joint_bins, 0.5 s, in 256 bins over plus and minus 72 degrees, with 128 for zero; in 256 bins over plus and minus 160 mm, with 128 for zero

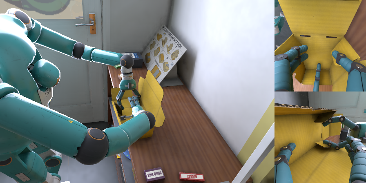R joints 68 43 -79 72 139 -40 -88, 510 -13 834, 1 82 -58, -7 58 81, 124, tips 0 -71 145, 12 71 147, -12 70 147. L joints 52 30 -39 80 65 -82 -133, 505 73 806, 3 -37 -93, 100 8 0, 59, tips 0 38 146, 12 -38 147, -12 -38 147. Torso joints 486. Base. Camera 302 -723 1533, 23 76 -61, 97 -23 8

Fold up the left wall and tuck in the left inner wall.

128 128 128 128 128 128 128 255 128 128 129 128 128 128 128 128 128 127 128 127 132 127 128 131 122 128 129 128 128 128 128 128 128 128 128 128 128 128
